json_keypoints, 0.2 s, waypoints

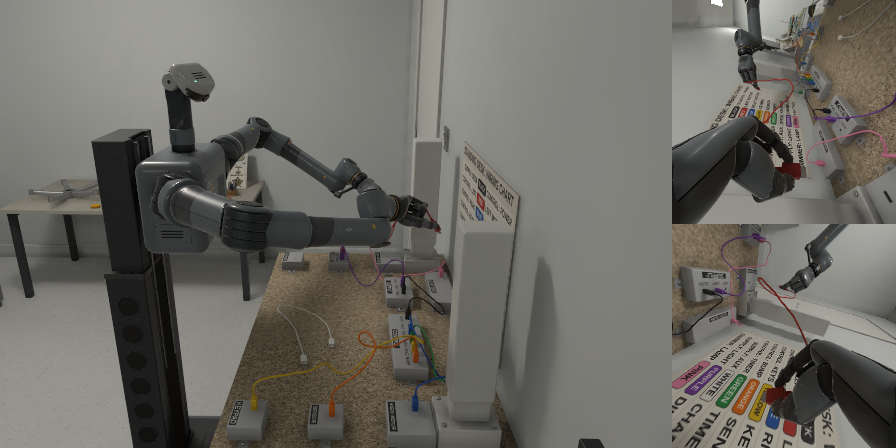R 709 -69 337, 91 11 -39, -10 99 5, 7, tips 15 29 124, 25 58 125, 6 45 64, -14 43 56. L 619 359 222, 68 -8 -72, -15 96 -25, 5, tips 13 -31 123, 25 -59 125, 6 -45 63, -14 -43 56. Base. Camera 497 -1399 808, -3 94 -34, 100 3 0
{"right": {"points": [599.3, -82.4, 384.5, 710.1, -82.0, 336.5, 707.4, -55.6, 337.8], "thumb": [14.5, 28.6, 123.9], "index": [24.5, 58.4, 125.1], "middle": [5.6, 45.0, 63.6], "ring": [-13.5, 42.5, 56.2]}, "left": {"points": [536.6, 368.9, 308.8, 616.9, 370.5, 218.7, 620.6, 347.0, 225.0], "thumb": [13.0, -31.1, 123.3], "index": [24.6, -59.3, 124.8], "middle": [5.6, -45.2, 63.4], "ring": [-13.5, -42.5, 56.4]}, "base": [0.0, 0.0, 0.000]}

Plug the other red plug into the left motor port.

{"right": {"points": [611.1, -84.6, 336.2, 708.4, -88.7, 265.5, 709.6, -69.0, 268.8], "thumb": [17.0, 39.2, 121.4], "index": [23.6, 48.4, 121.5], "middle": [5.6, 45.0, 63.5], "ring": [-13.4, 42.4, 56.4]}, "left": {"points": [555.9, 375.1, 268.8, 636.4, 378.8, 179.3, 640.4, 359.8, 184.4], "thumb": [19.0, -51.4, 116.9], "index": [22.7, -39.5, 116.2], "middle": [5.6, -45.3, 63.4], "ring": [-13.4, -42.6, 56.3]}, "base": [0.1, 0.0, -0.001]}
